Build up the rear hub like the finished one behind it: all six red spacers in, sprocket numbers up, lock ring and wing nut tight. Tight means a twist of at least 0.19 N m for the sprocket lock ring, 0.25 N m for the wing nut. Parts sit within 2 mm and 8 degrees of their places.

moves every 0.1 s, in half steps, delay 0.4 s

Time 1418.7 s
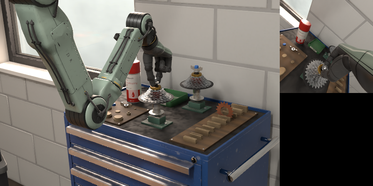C520 R511627640499600501552500586009t520536648i521575650m508553579r486550570e460621557

hold
hold
Rt500503500i500498500
Rt500500501i500499500
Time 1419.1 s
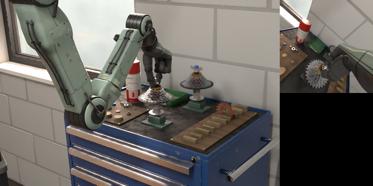C520 R511627641499600501552500586009t520536648i521576650m508553578r486550569e460622556

R498502500t500499500i500500499
Ri500501500
Rt500499499
Ri500502500
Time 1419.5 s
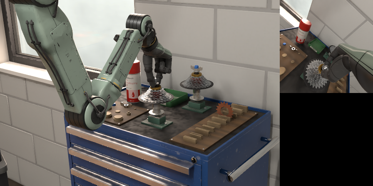C520 R511627641499600501552500586010t520536648i521576650m508554578r486551569e460622556

Rt500495500i499505500m500500501
Rm500498504r500498505
Rt500496501i499504500m500499504r500499506
Rm500500503r500499507
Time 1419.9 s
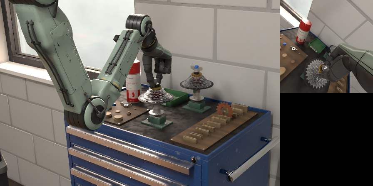C520 R511628641499600501552500586012t519534648i521578650m508554578r486551569e460622556

Rm500498505r500499505
Rm500498505
Rm500499504r500500502
Rm500501502
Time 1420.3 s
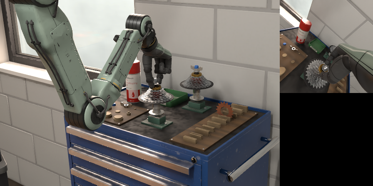C520 R511628641499600501552500586019t519530648i520583650m508552581r486549574e460622556

Rm500501502
hold
Rm500501502
R500492500
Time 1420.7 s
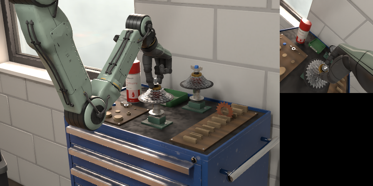C520 R511628641499600501552500586019t519529649i520584650m508551587r486549579e460622556

R500478500
R498462502
R495448505
R478450517500498500500
R454466536500496500500
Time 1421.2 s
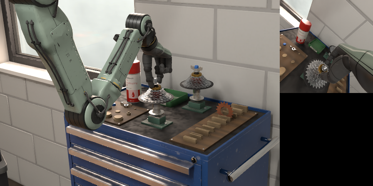C520 R511626641499600501552500586020t519529649i520584650m508552589r486549579e460622556

R435486550498496500500
R430502555498496500500
R436516556
R444528555
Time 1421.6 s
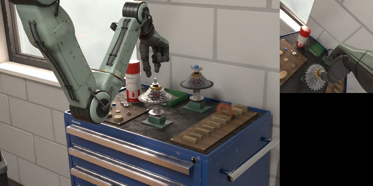C520 R507616643499600501551499586020t519529649i520584650m508552589r486549579e463619562

R454540554502498502500
R462552553502496500500
R466558552
R468560552502498500500
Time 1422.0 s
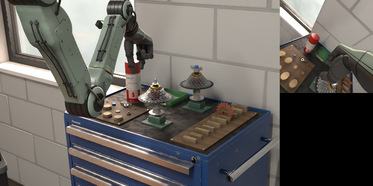C520 R493618656499600500549501587020t519529649i520584650m508552589r486549579e458618568

R472564552
R478568549
R483572540504498500500
R491578529506498499500
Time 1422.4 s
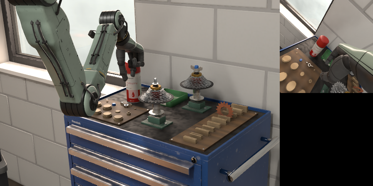C520 R484630668499600500547501588020t519529649i520584650m508552589r486549579e453618570

R498576518506500499500
R501568510
R503554506504500500500
R504540502
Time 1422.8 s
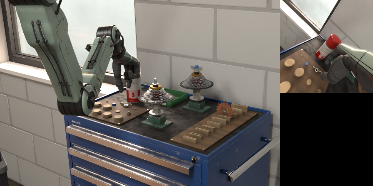C520 R480647679500600500546500589020t519529649i520584650m508552589r486549579e450618571

R504524500
R502510498
hold
hold
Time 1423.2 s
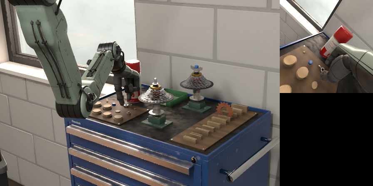C520 R480660681500600502546498589020t519529649i520584650m508552589r486549579e450619569

hold
R502502500t500504500i500497500
R504506502t500505500i500495500
R504506500
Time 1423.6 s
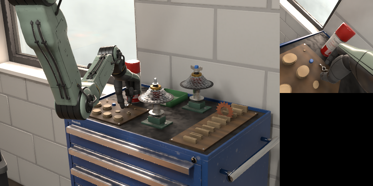C520 R480661681500600503546498589020t519529649i520584650m508552589r486549579e449619568

R502504500t500504499i500497499
Rt501511498i501490498m500500498r500500498
R500502500t500501500i500499500m499501501r501500500
R500504498t501504499i501496499m500500499r500500499
Rt499494501i499504501m500500502r500500501
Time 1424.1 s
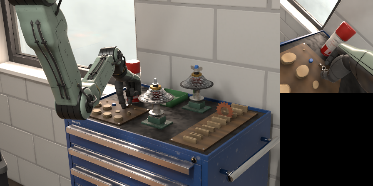C520 R481662681500600503546498589013t519534649i520580650m508552589r486549579e450619568

R500502500t500495501m500500501
R500500500t499494501
hold
hold
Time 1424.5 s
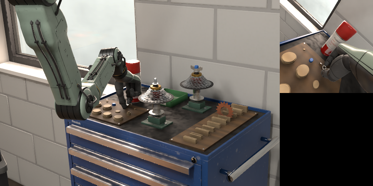C520 R481663680500600503546497589006t520539648i521575649m508552588r487549579e450619568

Rt500497500
hold
Rt500498501
hold
R498502502
R496502502
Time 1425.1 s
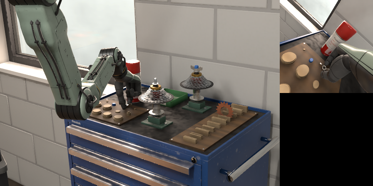C520 R481663680500600503546498589013t519533648i520578650m508552590r487549579e450619568

Rt501499500
hold
Rt502500500
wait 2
Rt501504500i500497500
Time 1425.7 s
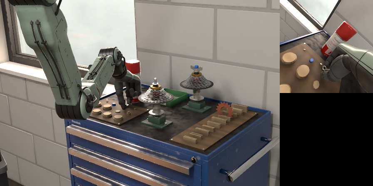C520 R480662681500600503546498589013t519533649i520578650m508552590r487549579e450619568

Rt501506500i501495500
Rt501506500
Rt501507499i501495500
Rt500506499i500495500
Rt501503499i500499499
Rt501506498i501496498m500500498r500500499
Rt501510497i501492497m500499496r500500496
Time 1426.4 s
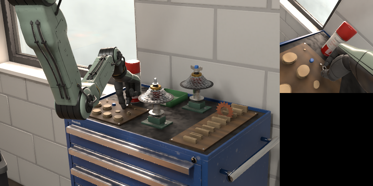C520 R480662681500600503546498589006t519538649i521574650m508552590r487549579e450619568

hold
Rm500500496r500500496
Rm500500496r500500497
Rm500500496r500500497
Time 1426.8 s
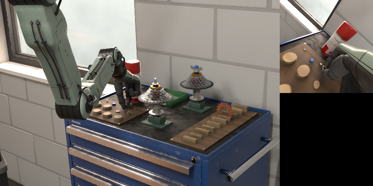C520 R480663681500600503546498589005t519539649i522573650m508552588r487549579e449619568

Rm500500496r500501497
hold
Rm500500496r500501497
hold
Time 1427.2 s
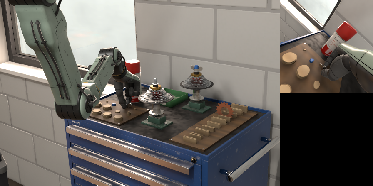C520 R480663681500600503546498589004t519539648i521573650m508552583r487549573e449619568

Rm500501497r500501497
hold
hold
R500498500
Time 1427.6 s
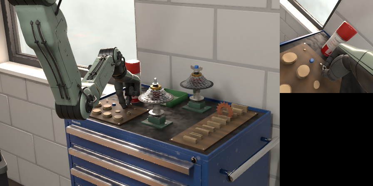C520 R480663681500600503546498589004t519539648i521573650m508552578r487550570e449619568

R500496500
R500492500t500507498i501493498m500501499r500501500
R500488500t500504499i501496499m500501500
R500486500t500503499i500497499m500500503r500500502
R500486498m500499504r500499503
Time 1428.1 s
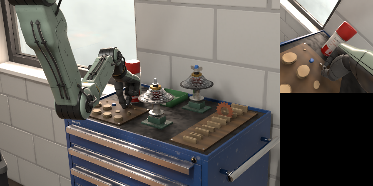C520 R480662681500600503546498589004t519539648i521573650m508553576r487551568e449619568

Rm500499504r500498504
R502496500
hold
R500500500
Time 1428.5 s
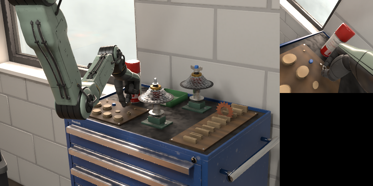C520 R480660681500600503546497589005t519539648i521573650m508554577r487552568e450619568

hold
hold
hold
hold
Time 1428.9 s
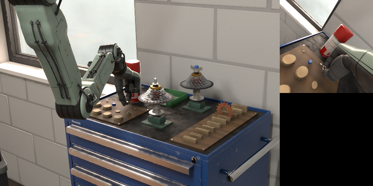C520 R480659681500600503546498589005t519539648i521573650m508553581r487550572e450619568

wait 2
R500494500
R500482500e500484500
R500472500e500470500
R500472500e500468500
R500484498
R500496500
hold
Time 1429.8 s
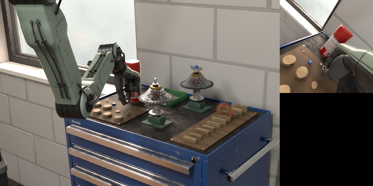C520 R480657681500600503546498589005t519539648i521573650m508553581r487550572e450618568

hold
hold
R500486498
R502472496t501504499i501495499
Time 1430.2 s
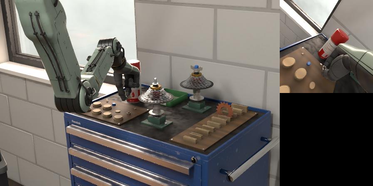C520 R480654680500600503546498589005t519539648i521573650m508553581r487550572e450614568

R503460490500494500500
R504450483500488500500t500505499
R507442473500484500500i501495499m500500499r500501499
R512440464498480500500t500507499i501493498m500501498r500501498
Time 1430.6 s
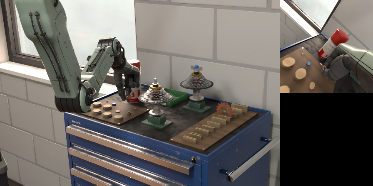C520 R480653681500600503546497589005t519539648i521573650m508553581r487550572e450614569

R515442460498478500500i501492498m500501497r500501497
R519444459498476500500t501509498i501491498m500501497
R527448457498474500500t501510497i501491497r500501498
R535450456498472500500t501512497i501490497
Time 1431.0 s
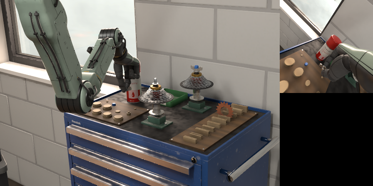C520 R481642677500600504539497592005t519539648i522573650m508553581r487550572e451614567

R539454457498472500500t502511497m500500499
R539456457498472500500r500500499
R539458455498470502500
R541464455498470502500
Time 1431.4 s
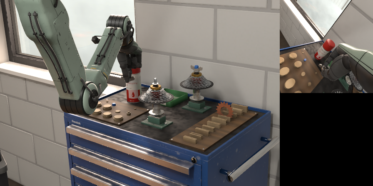C520 R486628666500600503519497598005t519539649i521572650m508554577r486551568e456614565

R547476452498472500500
R551488452498472500500
R553496452498472500500
R551498454498472500500
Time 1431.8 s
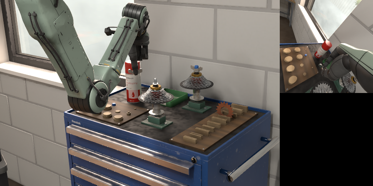C520 R495618656499600503497497600004t519539649i521572650m508554576r486551567e464612566

R540504463498474502500
R529508474498478502500
R518508486498484500500
R509506493500490500500
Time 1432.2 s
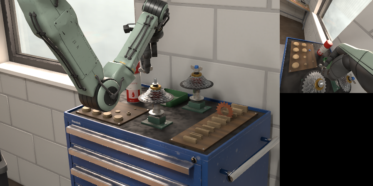C520 R504616646499600503478497597004t519540649i521572650m508554576r487551567e471611564

R504504498500494500500t501509497i501492497
Rt501505498i501495498
R500500500t501504499i501497499m500500501r500500501
Rm500499502r500499502
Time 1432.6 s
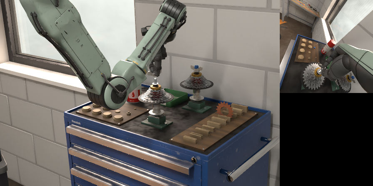C520 R511617640498600502461497592004t519540649i521572650m508554576r486551567e477608564

Rm500499503r500499503
R498502502496502498500i500496499
R498504504492502497500
R499504506492502497500
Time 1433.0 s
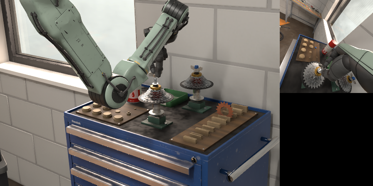C520 R511618640498600502459497591005t519539648i521572650m508554576r486551567e477608564

R497502506492500499500
R498502504492500499500
R500502504
hold
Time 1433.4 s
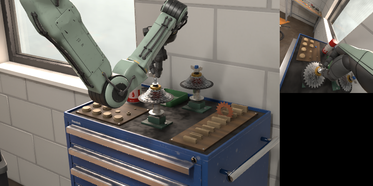C520 R511618640499600498460502592005t519539649i521573650m508553579r487551570e477608565

hold
hold
R500502498
R502502498
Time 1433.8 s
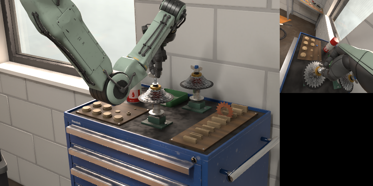C520 R511619641500600493460506592005t519539649i521573650m508553579r487551570e477607567

R502502498
R502502500
R500502500
R500502500
R500504500
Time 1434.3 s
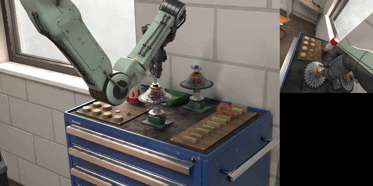C520 R511619641500600494460506592005t519539649i521573650m508553579r487551570e477607567

hold
R500502498
R500502498
R500502500
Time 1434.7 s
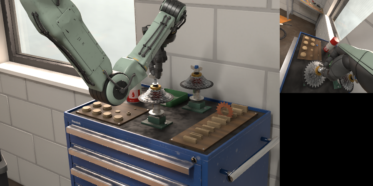C520 R511620641500600494460506592005t519539649i521573650m508553579r487551570e477607567

R500502500
hold
R500502500
R500502500
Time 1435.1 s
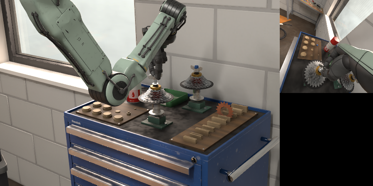C520 R511621641500600494460506592005t519539649i521573650m508553579r487551570e477607566

R500502498
R500502498
hold
hold
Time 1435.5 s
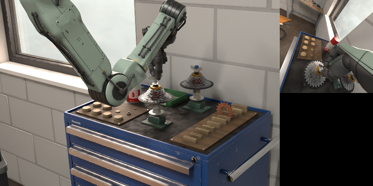C520 R511621641500600494460506592005t519539649i521573650m508553579r487551570e477607566

hold
R500500500
R500502502
R500504502
hold
R498502500
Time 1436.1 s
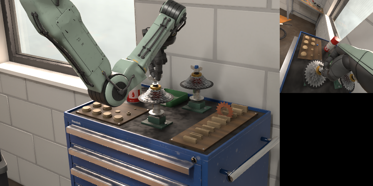C520 R511622640500600494460506592005t519539649i521573650m508553579r487551570e477608566

R498504500
R500504500
hold
R500502500
